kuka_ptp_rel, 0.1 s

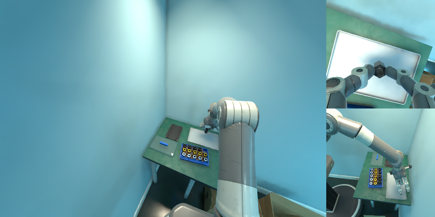R joints -10 43 -11 86 0 43 62, 754 22 914, 25 0 -97, 20 -98 6, 18, tips 0 -23 175, 30 108 169, 0 18 177, -30 110 169. Torso joints 755. Base. Camera 23 184 1638, 75 25 -62, 32 -95 0

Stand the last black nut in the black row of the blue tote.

PTP_REL {A1 2.11, A2 -3.47, A3 2.44, A4 5.28, A5 0.10, A6 -1.81, A7 -5.63}
GRIP(3.2)
SET_index({index_x 0.0, index_y -2.7, index_z 1.4})
